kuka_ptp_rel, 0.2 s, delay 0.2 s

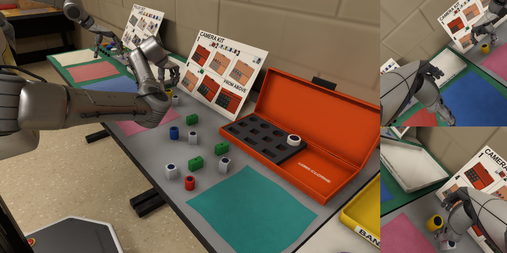R joints 68 -1 -59 73 29 -77 54, 672 226 71, 0 0 -100, 91 41 0, 65, tips 12 10 134, 26 91 136, 6 91 135, -11 43 71. L joints 77 113 -89 113 -89 38 -160, 493 485 179, 0 0 -100, -100 0 0, 104, tips 9 10 133, 25 -112 135, 6 -113 135, -11 -113 131. Torso joints 622. Base. Camera 174 -764 585, 44 71 -56, 85 -53 0

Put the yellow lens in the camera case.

R: PTP_REL {A1 -0.61, A2 -0.19, A3 -0.45, A4 -0.72, A5 -0.49, A6 0.95, A7 -0.02}
R: GRIP(64.6)
